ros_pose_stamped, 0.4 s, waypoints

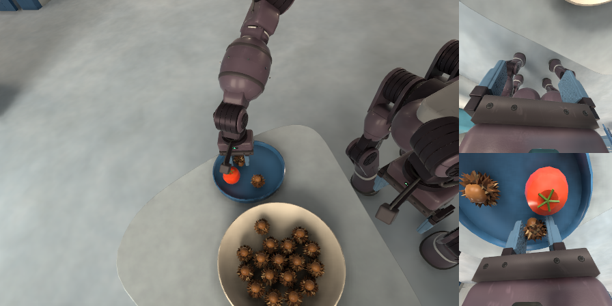R 632 -294 440, -1 0 -100, 84 -54 -1, 36. L 452 78 583, 0 0 -100, 0 -100 0, 94. Camera 804 179 1113, -18 -59 -78, -88 46 -15
right_pose: {position: {x: 0.6317, y: -0.2939, z: 0.4403}, orientation: {x: -0.878, y: -0.479, z: 0.004, w: 0.004}}
right_gripper: {position: 0.0358}
left_pose: {position: {x: 0.4525, y: 0.0778, z: 0.5833}, orientation: {x: -1.000, y: 0.000, z: 0.001, w: 0.000}}
left_gripper: {position: 0.0940}

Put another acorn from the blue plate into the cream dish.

right_pose: {position: {x: 0.6319, y: -0.2944, z: 0.4885}, orientation: {x: -0.878, y: -0.479, z: 0.004, w: 0.005}}
right_gripper: {position: 0.0273}
left_pose: {position: {x: 0.4525, y: 0.0778, z: 0.5834}, orientation: {x: -1.000, y: 0.000, z: 0.001, w: 0.000}}
